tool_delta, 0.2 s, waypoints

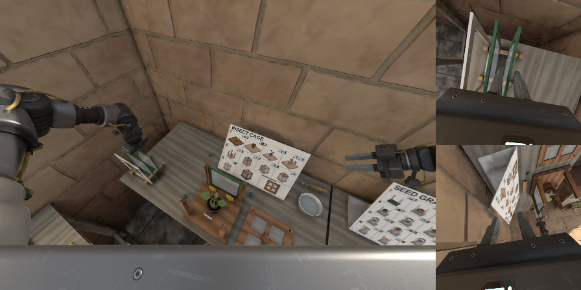R 489 466 281, -62 70 35, -50 -1 -87, 38. L -424 634 456, -29 94 19, 50 -2 87, 22. Base. Head 0 52. Camera 830, 0 79 62, 100 0 0

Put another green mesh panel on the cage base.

R500500500500500500500 L500500500500500500478 B500500500
